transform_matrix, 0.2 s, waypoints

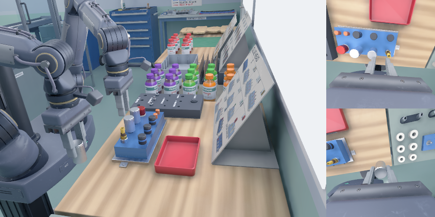R 368 -254 122, 0 1 -100, -9 -100 -1, 33. L 401 -24 113, 0 0 -100, 0 -100 0, 28. Base. Camera 720 -724 475, -23 87 -44, 97 23 -7
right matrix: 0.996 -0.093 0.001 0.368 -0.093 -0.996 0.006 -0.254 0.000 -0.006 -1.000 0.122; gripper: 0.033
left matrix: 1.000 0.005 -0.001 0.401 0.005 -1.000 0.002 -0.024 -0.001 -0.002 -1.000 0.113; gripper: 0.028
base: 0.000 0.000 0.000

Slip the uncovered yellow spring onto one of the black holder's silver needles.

right matrix: 0.965 -0.262 -0.008 0.362 -0.262 -0.965 -0.001 -0.294 -0.007 0.003 -1.000 0.122; gripper: 0.000
left matrix: 1.000 0.000 -0.001 0.401 0.000 -1.000 0.001 -0.056 -0.001 -0.001 -1.000 0.090
base: 0.000 -0.001 0.000
